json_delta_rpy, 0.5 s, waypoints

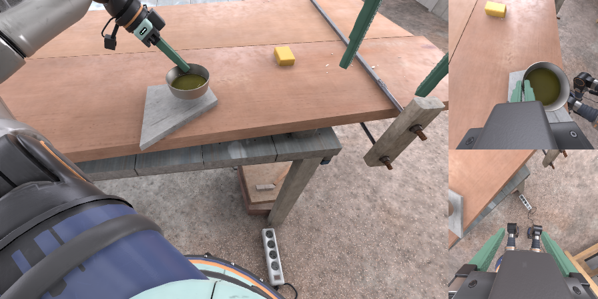R 409 39 369, 0 0 -100, 0 -100 0, 80. L 443 448 193, 40 -44 -81, -57 -81 16, 5. Camera 98 45 533, 47 37 -80, 62 -79 0

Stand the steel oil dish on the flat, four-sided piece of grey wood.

{"right": {"position": {"x": 0.2, "y": 0.3, "z": -0.2}}, "left": {"position": {"x": -34.3, "y": 39.2, "z": -25.0}, "rotation": {"roll": 0.0, "pitch": 0.2, "yaw": -5.0}, "grip": 0.00}}
